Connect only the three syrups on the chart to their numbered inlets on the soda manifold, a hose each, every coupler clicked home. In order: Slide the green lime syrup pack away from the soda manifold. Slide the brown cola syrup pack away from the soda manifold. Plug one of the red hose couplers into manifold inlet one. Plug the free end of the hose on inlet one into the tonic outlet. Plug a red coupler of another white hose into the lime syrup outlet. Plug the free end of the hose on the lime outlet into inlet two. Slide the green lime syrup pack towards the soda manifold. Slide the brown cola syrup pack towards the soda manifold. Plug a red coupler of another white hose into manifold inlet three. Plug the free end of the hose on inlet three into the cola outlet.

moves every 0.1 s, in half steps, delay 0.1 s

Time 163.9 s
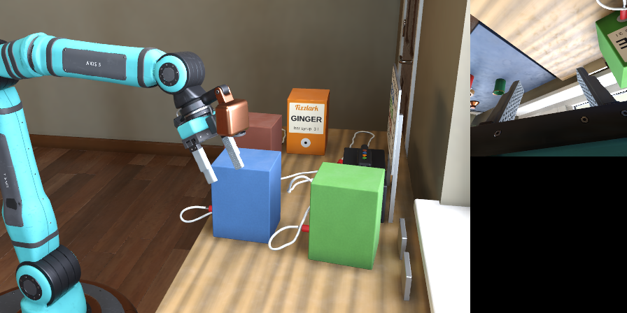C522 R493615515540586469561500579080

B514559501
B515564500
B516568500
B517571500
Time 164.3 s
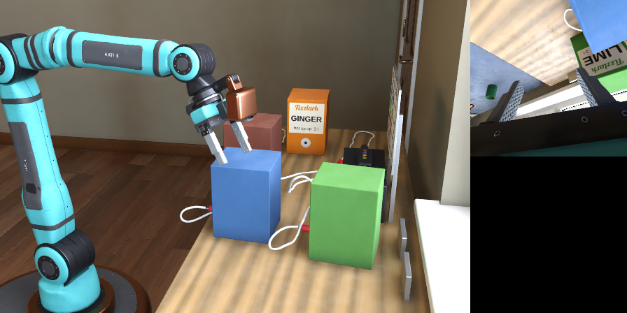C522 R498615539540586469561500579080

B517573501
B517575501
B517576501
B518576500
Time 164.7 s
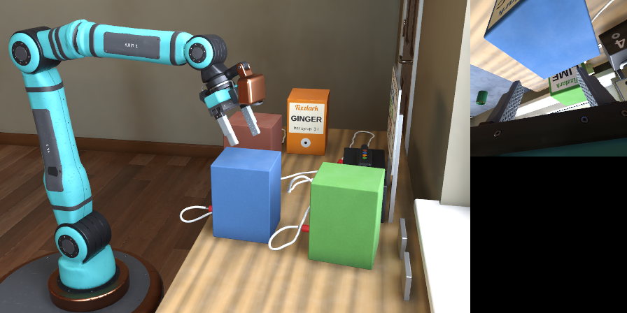C522 R505615570540586469561501579080

B518575500
B518573500
B517571501
B516568501
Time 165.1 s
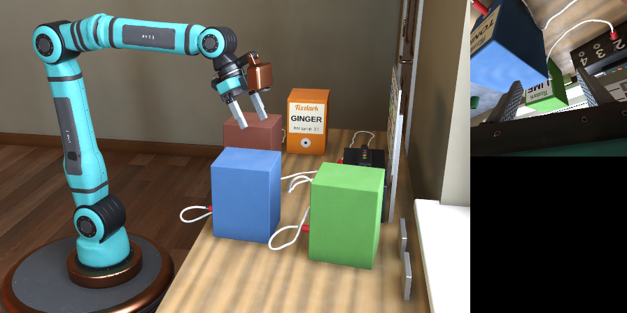C522 R511615600540586469561501579080

B515565500
B514561500
B513556500
B512549501
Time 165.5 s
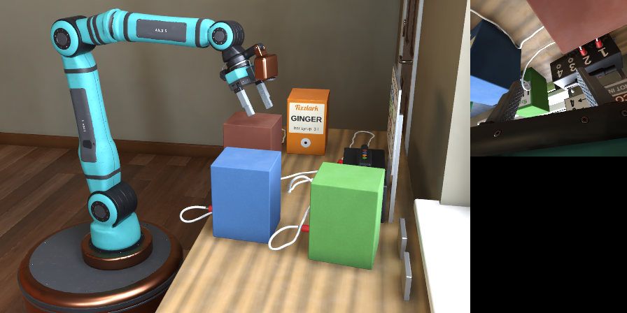C522 R516615627540586469561501579080

B510543500
B509537500
B507530500
B505523500
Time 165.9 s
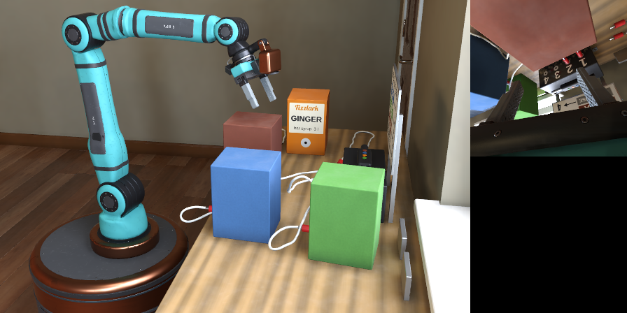C522 R520615644540586469561501579080

B503515500
B502508500
hold
hold
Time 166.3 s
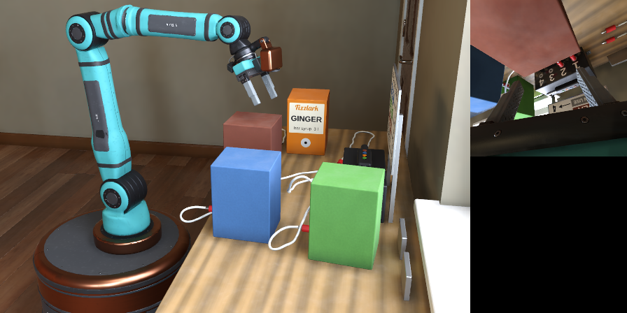C522 R521615649540586469561501579080

hold
hold
R475500507494494492500
R451504512489486486500
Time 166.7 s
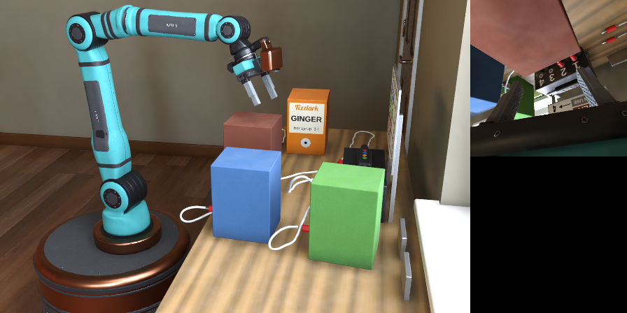C522 R521615649540586469561501579080

R417510520482476473500
R397518525480470465500
R386528528479466461500
R384534529481466460500
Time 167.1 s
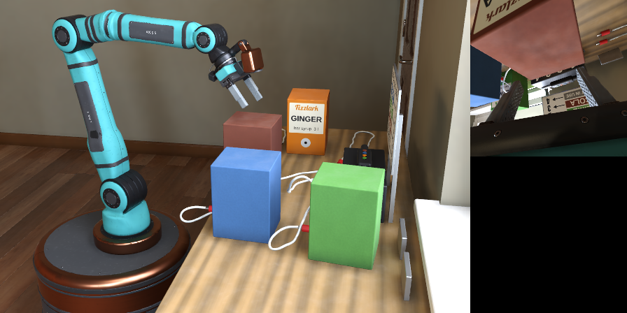C522 R509618652556576468550500587080

R394546528483470464500
R409558523487474468500
R440576517491484478500
R467588508
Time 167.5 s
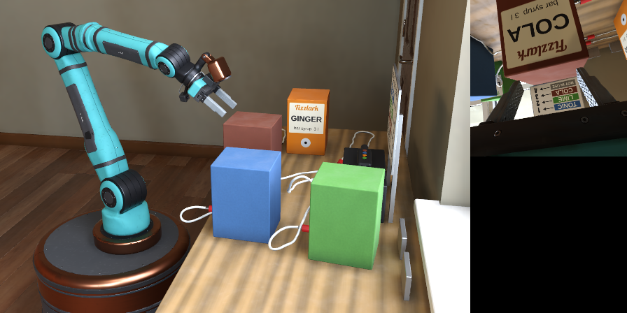C522 R492626656575560473534500594080

R490598501
R497602497500498500500
R499604496
R497602497
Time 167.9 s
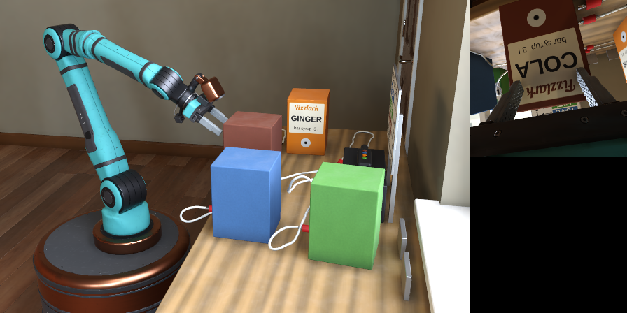C522 R490641657578557474532500595080

R497596499
R498586501
R500560500
hold
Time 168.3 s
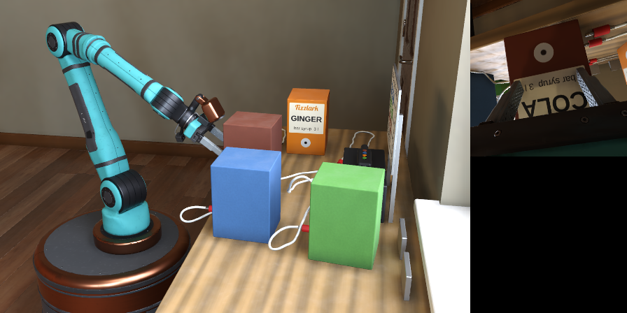C522 R490657657578557474532500595080

hold
R498500501
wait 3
R507498496
R516498492
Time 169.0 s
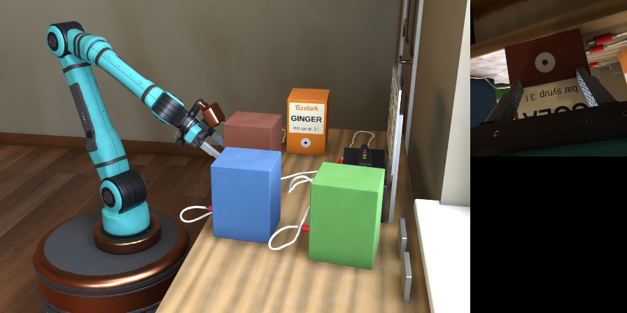C522 R490660657578557474532500595080

R530498488
R540498487
R546498485
R555500482
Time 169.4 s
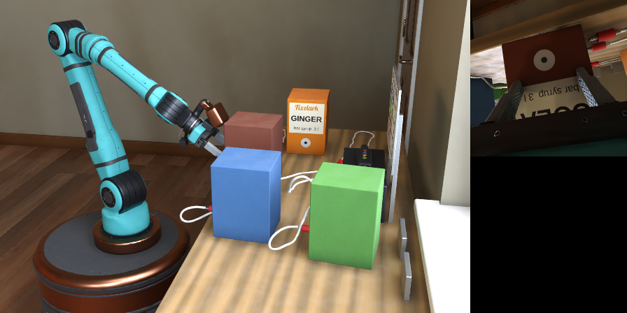C522 R493659656577558474532500595080

R559500480
R500500500500500500500
hold
hold
hold
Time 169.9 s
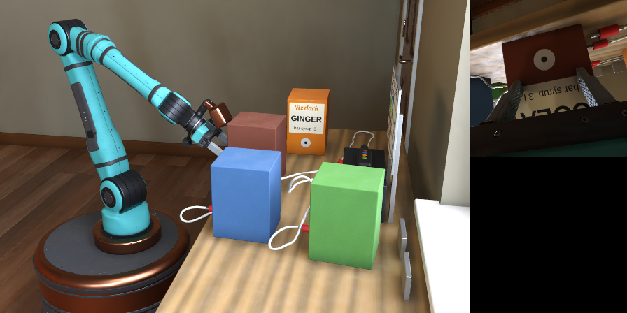C522 R495659655577558474532500595080

hold
R489492504
R477478508
R471446508
R471410508500502500500
R478380503501506502500
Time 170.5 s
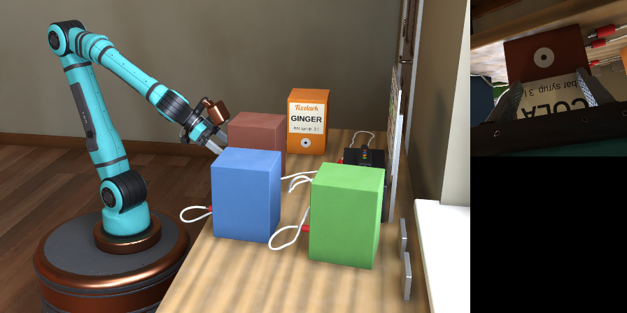C522 R493657656577558474532500595080

R484368501501514504500
R489380498503524508500
R492400496503532509500
R493426494506540510500
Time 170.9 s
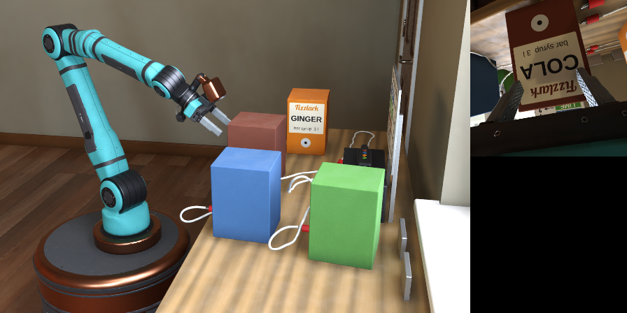C522 R490637656575559470538500593080

R496444491508544512500
R496458488509550513500
R497464488510556513500
R494470487512566514500
